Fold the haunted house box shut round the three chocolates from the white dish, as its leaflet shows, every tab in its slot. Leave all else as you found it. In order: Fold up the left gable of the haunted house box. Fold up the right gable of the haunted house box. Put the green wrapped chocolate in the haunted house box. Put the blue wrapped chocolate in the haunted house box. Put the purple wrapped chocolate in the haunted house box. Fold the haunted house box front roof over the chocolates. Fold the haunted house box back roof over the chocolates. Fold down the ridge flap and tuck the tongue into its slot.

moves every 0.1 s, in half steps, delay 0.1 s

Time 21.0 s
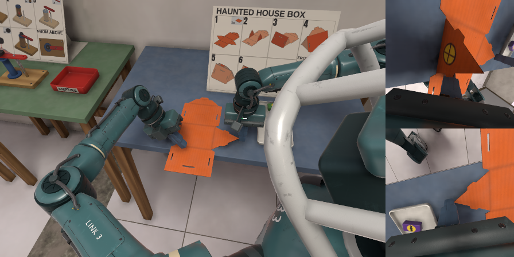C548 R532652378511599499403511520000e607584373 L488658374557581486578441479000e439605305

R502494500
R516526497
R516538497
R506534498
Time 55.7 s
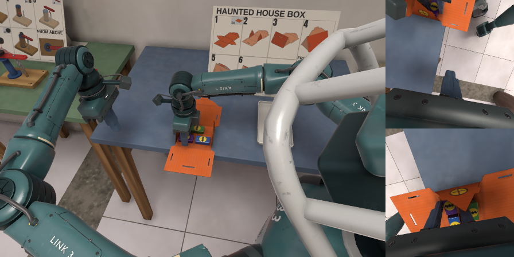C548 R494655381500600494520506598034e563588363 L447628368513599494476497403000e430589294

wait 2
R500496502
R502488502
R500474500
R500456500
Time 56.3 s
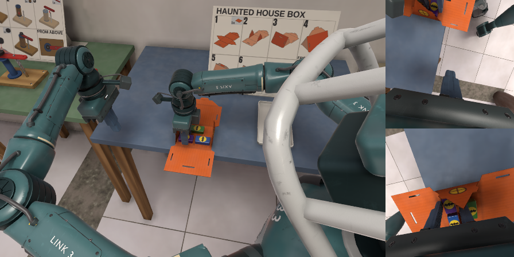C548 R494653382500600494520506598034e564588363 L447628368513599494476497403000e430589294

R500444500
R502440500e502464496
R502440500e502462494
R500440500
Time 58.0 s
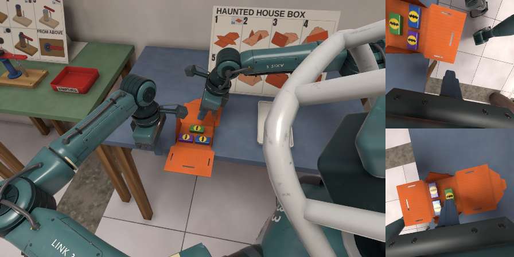C548 R507641391465594501518505598000e594581372 L479641355503600494476495403000e428593293

R534526527504500528500 L581536460500500506500e518504529
R532526527506500529500 L575534464500500506500
R528530522506500529500 L575532468500500506500
R521530518506500527500 L571528469500500506500
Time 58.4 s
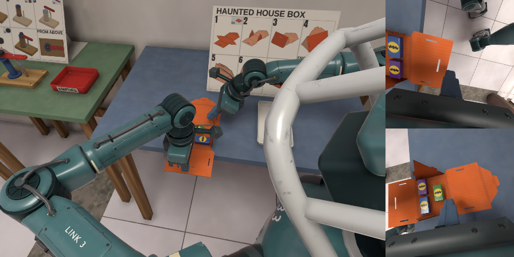C548 R514647397445583505517505598000e612588373 L496650347497600494476493403000e432594299

R511520511503500516500 L544518479
L513506493
R498500500
hold
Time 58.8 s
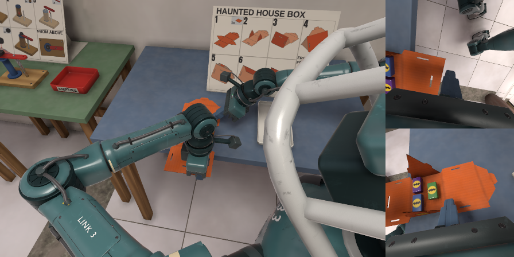C548 R516651399437577506516505599000e619593371 L504653343495600494477493403000e437596304

R500502500 L500502502
R496512500 L500510502498502500500
R492522499 L500518502
R492526501 L498524504
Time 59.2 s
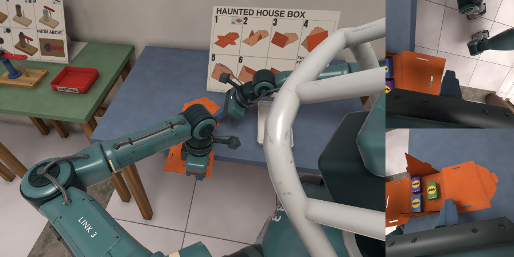C548 R515653399437577506516505599000e619594372 L504654344495600493476492403000e437597304

R492524501502500500500 L498522506
R496516502 L500514506
L501506508
R500510500 L501502508
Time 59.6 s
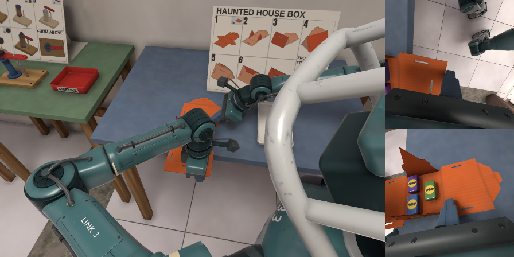C548 R514656399436577507516504599000e617596372 L504658345495600493476492403000e437599305

L501500508
L501498508
L501496508
L501492508
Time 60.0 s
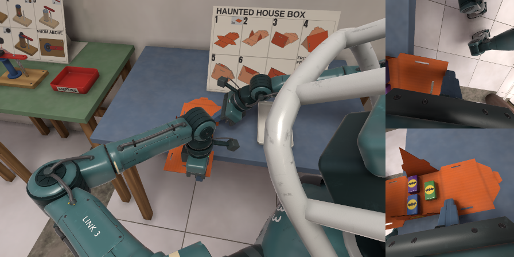C548 R514656399436577507516504599000e617596372 L504658345495600492476491403000e438599305

L501488508
L501484508
L501480508
L501476510
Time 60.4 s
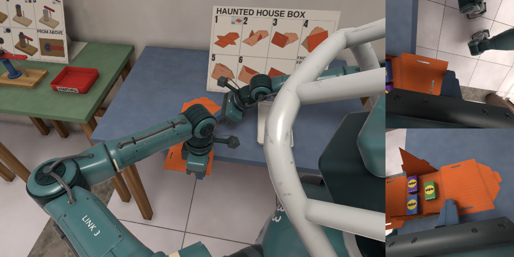C548 R514656400436577508516504599000e617596372 L504655346495600492476491403000e438598306

L501472512
L503468514
L503466518
L504464524506500498500e508474507
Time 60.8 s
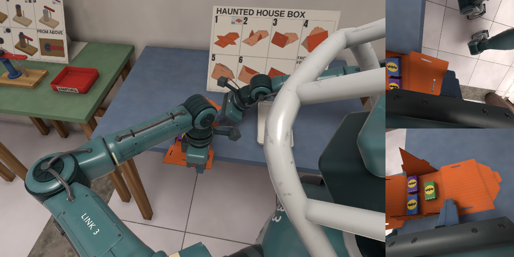C548 R514656400436577508516504599000e617596372 L504649348495600492476491403000e439595307

L508464531510500499500
L509464537518500497500
L509468541525502494500
L509474543531502492500
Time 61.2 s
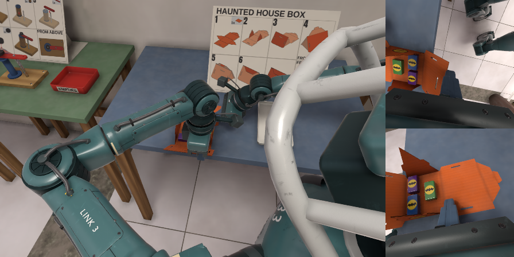C548 R514656400436577508516504599000e617596372 L506640354497600504476503403000e440590307

L509482543535500493500
L508488545535500493500
L508496547533500491500
L508504545531500486500
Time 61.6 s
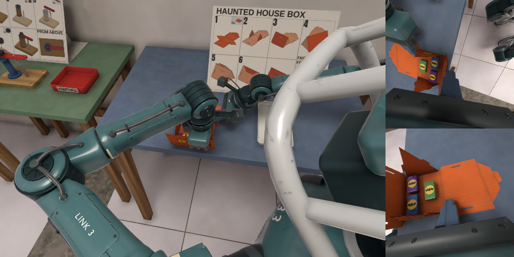C548 R514656400436577508516504599000e617596372 L508636363502597526476526406000e438590306

L509510541526502482500
L507516535518504475500
L506520529512506471500
L502522524510506471500
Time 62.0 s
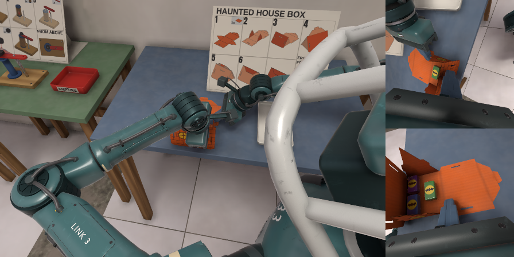C548 R514656400436577508516504599000e617596372 L510639372520588542481546413000e434599300

L503520518508504475500
L501518514505504482500
L501512514503502488500
L501510512501502492500
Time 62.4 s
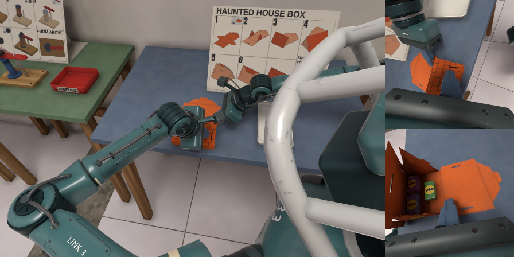C548 R514656400436577508516504599000e617596372 L510641375533583545485552416000e431604296

L501508510500502494500
L501508510500500496500
L501508510500500496500
L501508508
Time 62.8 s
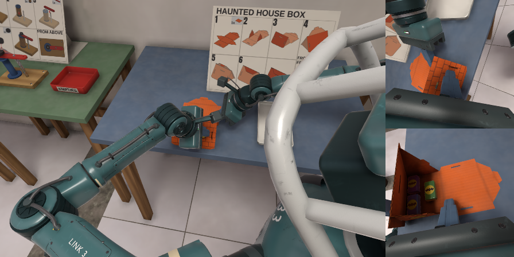C548 R514656400436577508516504599000e617596372 L510643377538581545487553416000e432607296

hold
L500504500
R500508494 L498502496
R508492495496498496500 L498502496
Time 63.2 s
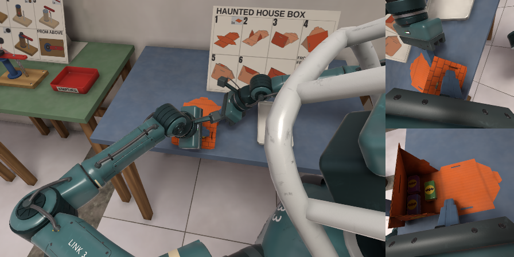C548 R514656400436577508516504599000e617596372 L510642377538580546487553416000e432607295

R516476499497498492500 L500502498498500500500
R519474520497500482500 L500502500
R519490536496502470500
R519498542495502465500
